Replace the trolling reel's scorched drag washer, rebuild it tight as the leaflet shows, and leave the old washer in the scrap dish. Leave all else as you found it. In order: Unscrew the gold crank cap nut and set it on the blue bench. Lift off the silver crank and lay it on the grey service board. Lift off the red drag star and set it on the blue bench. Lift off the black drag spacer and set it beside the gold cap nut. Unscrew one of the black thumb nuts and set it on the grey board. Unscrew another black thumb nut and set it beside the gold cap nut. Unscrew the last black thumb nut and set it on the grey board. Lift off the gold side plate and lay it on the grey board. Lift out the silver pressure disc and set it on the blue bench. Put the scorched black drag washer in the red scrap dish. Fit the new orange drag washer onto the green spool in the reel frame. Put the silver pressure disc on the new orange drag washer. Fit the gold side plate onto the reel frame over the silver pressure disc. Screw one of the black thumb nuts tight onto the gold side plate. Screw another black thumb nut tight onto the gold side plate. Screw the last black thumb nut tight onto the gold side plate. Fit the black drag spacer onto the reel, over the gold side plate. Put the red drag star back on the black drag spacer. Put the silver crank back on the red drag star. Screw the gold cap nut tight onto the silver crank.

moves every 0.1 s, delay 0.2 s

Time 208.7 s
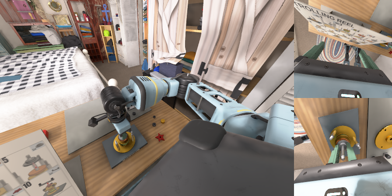C540 R474609313499600500438500579023e544560345 L396546244501600501574499567110e405491166 E458539

R500500500
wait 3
R500502500500500499516
R501503500
R501496500
R500486500
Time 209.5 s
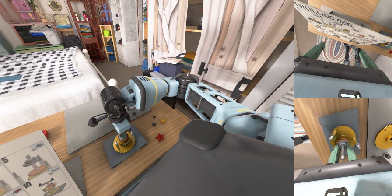C540 R474609313500600500438500579030e544560345 L396546244501600501574499567110e404491166 E458539

R500476500
R500471499
R499468500
R497471504500502499505
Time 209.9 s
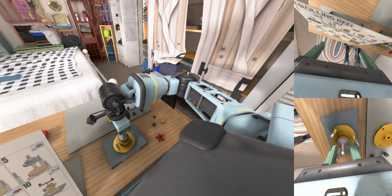C540 R474604313500600500438500579039e544558345 L396546244501600501574499567110e405491166 E458539

R491479518500506499500
R484489533500510500500
R480496542500511500500
R478499545500511500500
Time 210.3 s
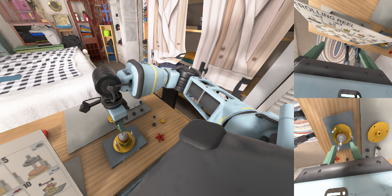C540 R472592316501600500442501581044e542552345 L396546244501600501574499567110e404491167 E458539

R478502546501511501500
R478505545501512501503
R479512543501513500500
R480521540501513500500
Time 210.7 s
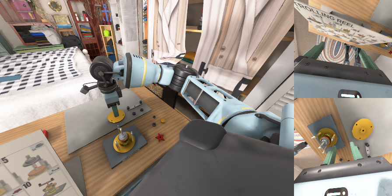C540 R463591335501600500456501590044e538551344 L396546244501600501574499567110e405491166 E458539

R485534530501513500500
R491542520501512501500
R495543513501510501500
R496538509501508501500
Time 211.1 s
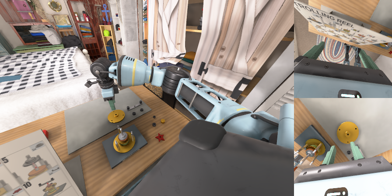C540 R455600351501600499475501597047e530554342 L396546244501600501574499567110e405491166 E458539

R497528505501506500500
R498518503500504500500
R499509501
hold
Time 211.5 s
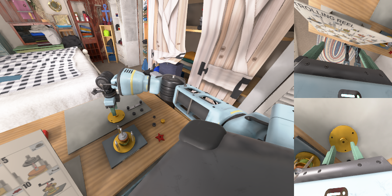C540 R453616355501600500487500599047e528561340 L396546244501600501574499567110e405491166 E458539

hold
hold
R500506501501501500500
R500512501
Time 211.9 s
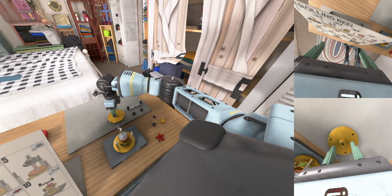C540 R453618356501600500489500599047e528562340 L396546244501600501574499567110e405491166 E458539

R500514500
R499512500
hold
R500502500
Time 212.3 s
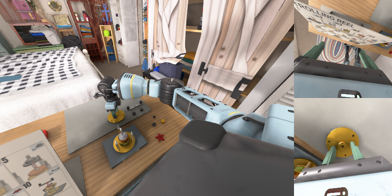C540 R453623356501600500490500599047e528564340 L396546244501600501574499567110e405491166 E458539

hold
R500500500500500500471
hold
hold
hold
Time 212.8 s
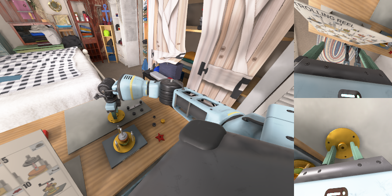C540 R453624356501600500490500599038e527565339 L396546244501600501574499567110e404491166 E458539

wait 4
R500493499
R501484499500501501500
R501473497500504501500
R503464495500507500500
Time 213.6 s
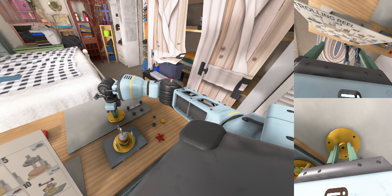C540 R453623356501600500490500599027e527564339 L396546244501600501574499567110e405491166 E458539

R503456494500508500500e504476505
R504452492499510500500e503475504
R505452488499511500500
R507454484500511500500
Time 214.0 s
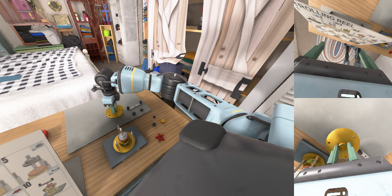C540 R454609354500600501498499600027e530557341 L396546244501600501574499567110e405491166 E458539

R513466474500512499500
R518477463499512500500
R521488457499511500500e518489505
R522495455500511500500e517489504
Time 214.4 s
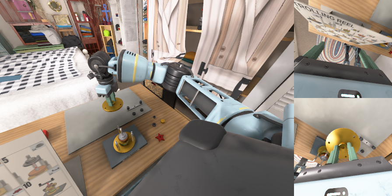C540 R457590346500600501516499599027e533549343 L396546244501600501574499567110e405491166 E458539

R522500455499511500500e513496503
R521501456499510500500e509500502
R519502460499509499500e505500501
R516504466499508500500
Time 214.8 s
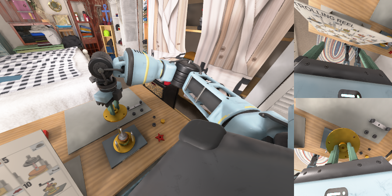C540 R467587327500600501532499595027e540546345 L396546244501600501574499567110e404491166 E458539

R510509479499506500500
R505511490
R501507497
R500502499500501500500
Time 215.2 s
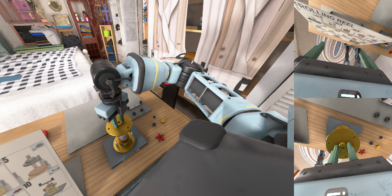C540 R474589314500600501543500590027e542547345 L396546244501600501574499567110e404491167 E458539

hold
hold
R500500500
R500502500500499500500
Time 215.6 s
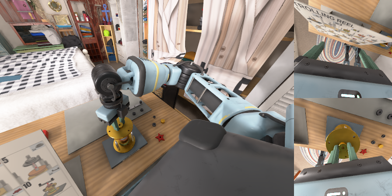C540 R474591313500600500545500589027e543548345 L396546244501600501574499567110e404491166 E458539

R501504500500497500500
R501504500500491500500
R500503500500485500500
R500502500500482500500
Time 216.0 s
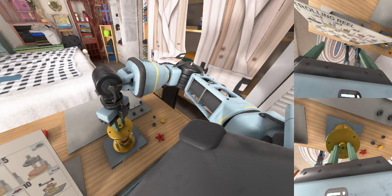C540 R474592313500600500541500591027e543549345 L396546244501600501574499567110e405491166 E458539

R500501500500482500500
R500501500500482500500
R500501500500482500500
R500502500500482500500
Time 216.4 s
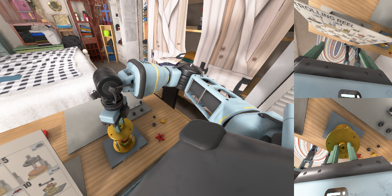C540 R474593313500600500516500599027e543550345 L396546244501600501574499567110e405491166 E458539

R500503500500483500500
R499504502500490500500
R499504502
R500502500
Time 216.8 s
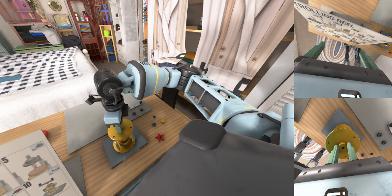C540 R474594313500600500490500599027e543551345 L396546244501600501574499567110e405491166 E458539

R500502498501500500500
R501502498
R502501500
R502501501
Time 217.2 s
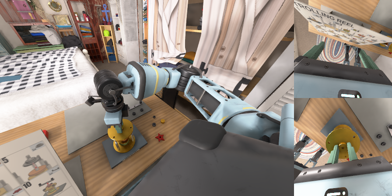C540 R474595313500600501489499599027e543551345 L396546244501600501574499567110e404491166 E458539

R500501500
R498501499
R500501499
R502501499
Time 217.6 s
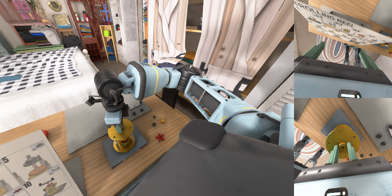C540 R474595313500600500489500599027e543551346 L396546244501600501574499567110e404491166 E458539

R502500501
R500499502
R499500502
R500502501
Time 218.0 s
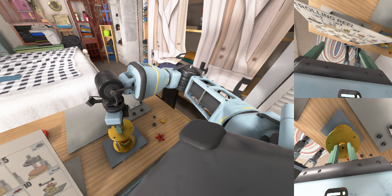C540 R474595313499600500489500599027e544552345 L396546244501600501574499567110e405491166 E458539

R501504500
R501505500
R501505500
R501505500
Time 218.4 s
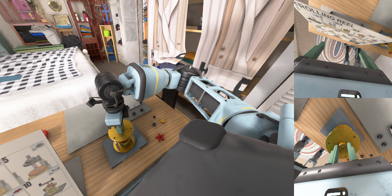C540 R474597313500600500489500599027e543552345 L396546244501600501574499567110e405491166 E458539

R501505500
R501505501
R501505501
R501505501
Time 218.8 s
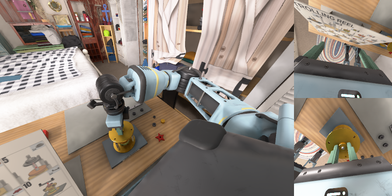C540 R474599313500600500489500599027e544553345 L396546244501600501574499567110e405491166 E458539

R501505501
R501505501
R501505501
R501505501
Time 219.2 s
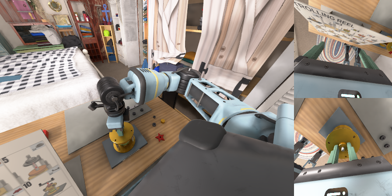C540 R474601313500600500489500599027e544554345 L396546244501600501574499567110e405491166 E458539

R501506501
R501506501
R501505501
R501505501
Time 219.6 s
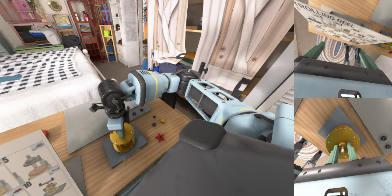C540 R474603313500600500489500599027e544556345 L396546244501600501574499567110e405491167 E458539

R501504501
R501503501
hold
hold
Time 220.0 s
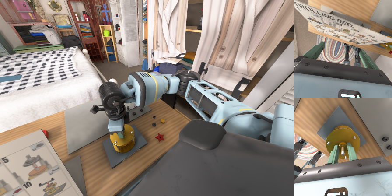C540 R474605313500600500489500599027e544557345 L396546244501600501574499567110e405491166 E458539

R500499500500500500500
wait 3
R500499500500500500516
R501500501
R501500501500500499500
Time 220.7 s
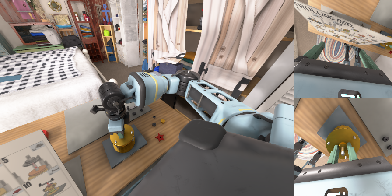C540 R474605313500600500489500599027e544557345 L396546244501600501574499567110e405491166 E458539

R500494500
R500485500
R500476499
R501471501
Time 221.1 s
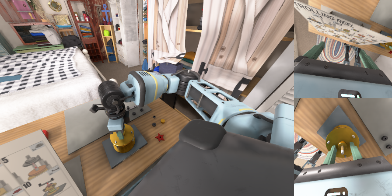C540 R474603313501600500489500599043e544556345 L396546244501600501574499567110e405491166 E458539

R504474512500498500500
R509481525500496500497
R513489537500496500507
R516497546500496500508
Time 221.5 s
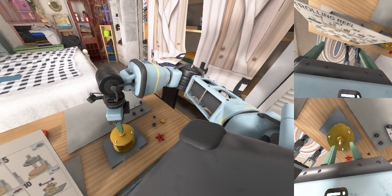C540 R476592317500600500487500599043e544551346 L396546244501600501574499567110e405491167 E458539

R517500550500495500500
R517500550501495500500
R516501549501495500500
R516504549501495500497e518497499
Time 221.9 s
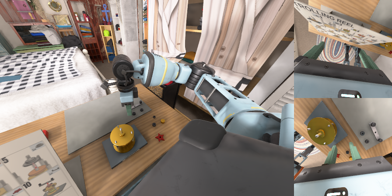C540 R482590336500600500480500598039e556550347 L396546244501600501574499567110e404491166 E458539

R516511548501494500507
R515518544501494500500
R512532534500494500500
R509541524500494500500
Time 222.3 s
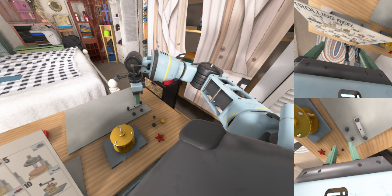C540 R489594358500600500472500596036e563551347 L396547244501600501574499567110e404491167 E458539

R505543516501495500500
R503538511501496500500
R502528507
R502518504500498500500
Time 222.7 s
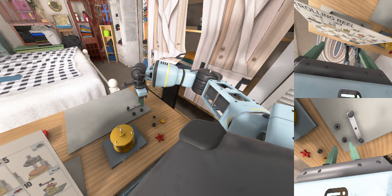C540 R492611367500600500464500593036e566557346 L396546244501600501574499567110e404491167 E458539

R501508502
hold
hold
hold
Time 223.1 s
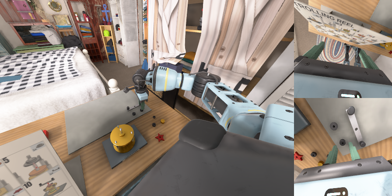C540 R493618369500600500462500592036e566560346 L396546244501600501574499567110e404491167 E458539

R500500500
R500503500
R500509499
R499514499
R499515499
R500514499
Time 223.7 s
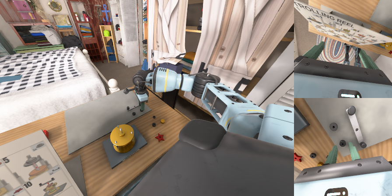C540 R493619369500600500462500592036e566561346 L396546244501600501574499567110e404491167 E458539

R500512500
R500509500
hold
hold
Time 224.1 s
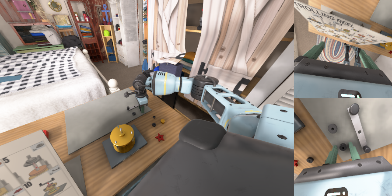C540 R493626369500600500462500592036e565563345 L396546244501600501574499567110e404491167 E458539

R500499500500501500477
hold
hold
hold
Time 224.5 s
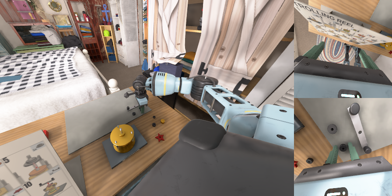C540 R493627369500600500462500593033e565564345 L396546244501600501574499567110e404491167 E458539

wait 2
R500493500500498500500
R500484499500495500500
R499473497501486500500
R497465494500476500500
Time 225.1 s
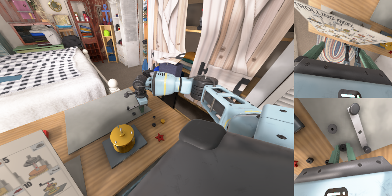C540 R493626368500600500462500593021e565563345 L396546244501600501574499567110e404491167 E458539

R495457492500468500500
R495453490500463499500e496478503
R492455485500460499500
R488460478500457499500
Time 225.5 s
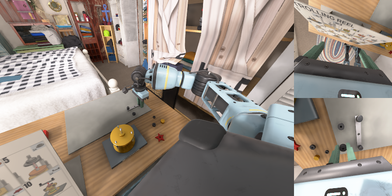C540 R491611366500600501434499575021e566558346 L396546244501600501574499567110e404491167 E458539

R483471469500456499500
R479483461500457499500
R476492457499458499500
R475498456499460500500
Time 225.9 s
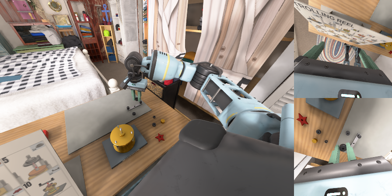C540 R486593357500600501402500520021e562550347 L396546244501600501574499567110e404491166 E458539

R475501455500462500500e474498499
R476501455500463500500
R477501458500463500500
R480505463500465500500
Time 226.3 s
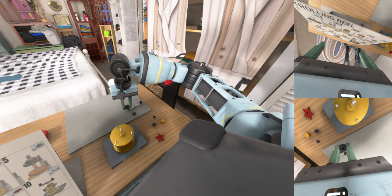C540 R476591338500600501408500460021e551549347 L396546244501600501574499567110e404491166 E458539

R487513476500475500500
R494520489500485500500
R499521497499493500500
R500517500
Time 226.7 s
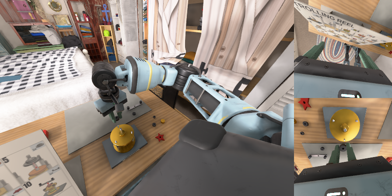C540 R468594322500600501438501421021e541551345 L396546244501600501574499567110e405491167 E458539

R500509501
hold
hold
hold
